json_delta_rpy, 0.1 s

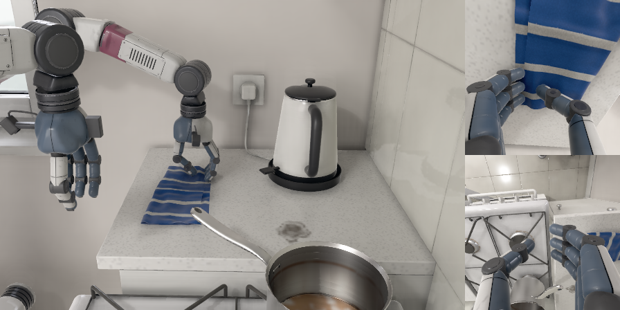R 574 -189 1062, 0 0 -100, 0 100 0, 22, tips 0 -21 145, 23 19 146, 0 19 146, -23 19 147. L 725 162 929, -3 -1 -100, -99 -10 3, 17, tips 0 0 139, 23 -35 146, 0 -35 146, -23 -35 146. Camera 843 -807 1416, -2 91 -41, 100 2 0

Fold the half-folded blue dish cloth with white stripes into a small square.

{"left": {"position": {"x": 0.0, "y": 0.0, "z": 8.0}}}
